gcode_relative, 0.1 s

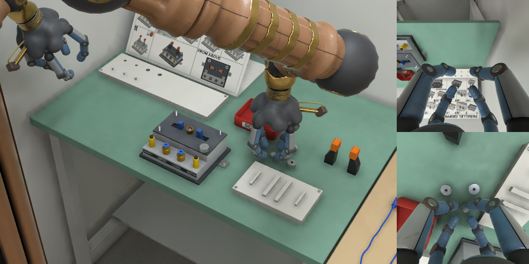R 644 -170 29, 0 0 -100, -97 25 0, 36, tips 0 -28 179, 27 0 178, 0 27 179, -28 0 179. L 380 303 221, 46 7 -88, -72 61 -33, 50, tips 0 35 179, 35 0 179, 0 -35 179, -34 0 179. Base. Camera -348 -800 1102, 56 50 -66, 67 -74 0

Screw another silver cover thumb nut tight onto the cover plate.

T1 G91 G1 X0.4 Y1.6 Z0.2 A0.0 B0.0 C0.0 S35.8
T2 G91 G1 X0.0 Y0.0 Z0.0 A0.0 B0.0 C0.0 S49.1
